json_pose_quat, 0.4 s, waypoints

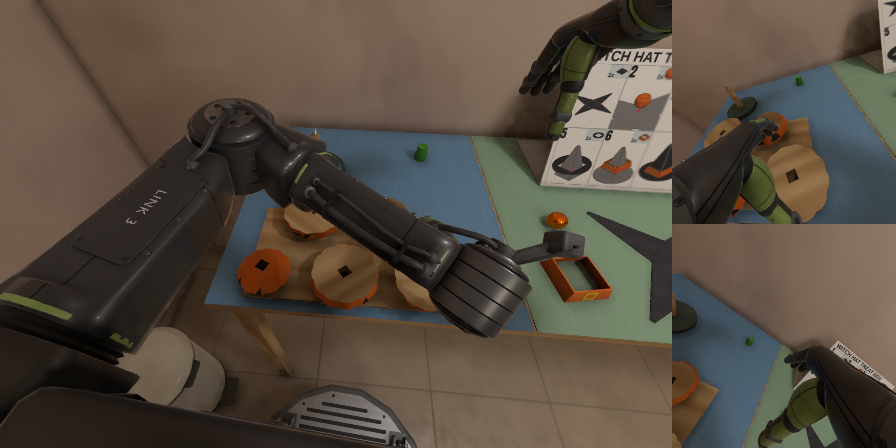R 511 -219 296, 0 0 -100, 100 0 0, 96, tips 15 -12 123, 21 106 124, 4 106 125, -13 107 122, -28 104 102. L 355 -119 97, 15 -26 -96, -92 -39 -4, 96, tips 15 28 114, 21 -122 114, 4 -122 115, -12 -122 111, -29 -119 90. Base. Camera 97 9 508, 61 9 -79, 15 -99 0
{"right": {"position": [0.511, -0.219, 0.296], "rotation": [0.001, -0.707, -0.707, 0.001], "gripper": 0.096, "thumb": [0.015, -0.012, 0.123], "index": [0.021, 0.106, 0.124], "middle": [0.004, 0.106, 0.125], "ring": [-0.013, 0.107, 0.122], "little": [-0.028, 0.104, 0.102]}, "left": {"position": [0.355, -0.119, 0.097], "rotation": [0.066, 0.822, -0.550, 0.134], "gripper": 0.096, "thumb": [0.015, 0.028, 0.114], "index": [0.021, -0.122, 0.114], "middle": [0.004, -0.122, 0.115], "ring": [-0.012, -0.122, 0.111], "little": [-0.029, -0.119, 0.090]}, "base": [0.000, 0.000, 0.000]}

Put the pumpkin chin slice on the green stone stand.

{"right": {"rotation": [0.000, -0.707, -0.707, 0.001]}, "left": {"position": [0.356, -0.120, 0.075], "little": [-0.029, -0.120, 0.090]}}
